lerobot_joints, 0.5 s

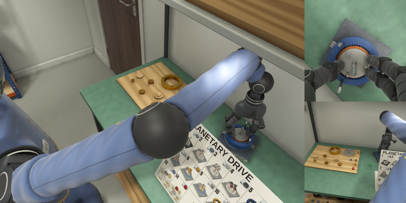R joints 135 29 -143 73 -77 44 -22, 886 -418 81, 0 0 -100, -80 60 0, 41, tips 0 -32 176, 15 32 178, -15 31 178. Torso joints 340. Base. Camera 293 -747 844, 34 62 -71, 87 -49 -2
{"j1.pos": 135.5, "j2.pos": 29.1, "j3.pos": -143.2, "j4.pos": 73.5, "j5.pos": -76.8, "j6.pos": 43.7, "j7.pos": -22.4, "grip.pos": 27, "thumb_x.pos": 0.0, "thumb_y.pos": -32.3, "thumb_z.pos": 176.0, "index_x.pos": 15.2, "index_y.pos": 31.7, "index_z.pos": 178.0, "middle_x.pos": -15.2, "middle_y.pos": 31.2, "middle_z.pos": 177.8, "t1.pos": 339.7, "forward.pos": 0.0, "left.pos": 0.0, "turn_left.pos": 0.0}

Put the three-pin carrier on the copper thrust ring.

{"j1.pos": 135.3, "j2.pos": 29.1, "j3.pos": -143.2, "j4.pos": 73.5, "j5.pos": -76.6, "j6.pos": 43.6, "j7.pos": -22.3, "grip.pos": 35, "thumb_x.pos": 0.0, "thumb_y.pos": -39.6, "thumb_z.pos": 176.8, "index_x.pos": 15.2, "index_y.pos": 36.7, "index_z.pos": 178.0, "middle_x.pos": -15.2, "middle_y.pos": 37.9, "middle_z.pos": 178.4, "t1.pos": 340.1, "forward.pos": 0.0, "left.pos": 0.0, "turn_left.pos": 0.0}
